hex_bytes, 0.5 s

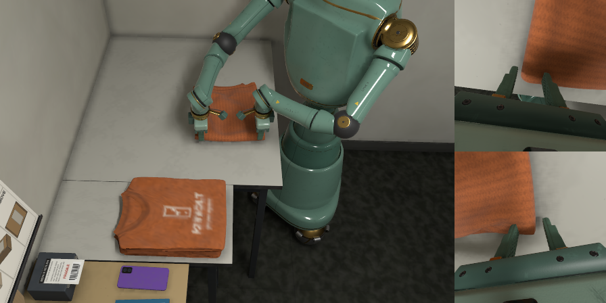R -78 1207 1141, -1 99 16, 6 16 -99, 44. L 148 1207 1151, -1 99 15, -6 -15 99, 44. Base. Camera 1255, 1 76 65, 100 -2 0

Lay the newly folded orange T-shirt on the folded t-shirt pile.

82F7F091C80080080099980E7DB9397F27FC7FF99C800800800
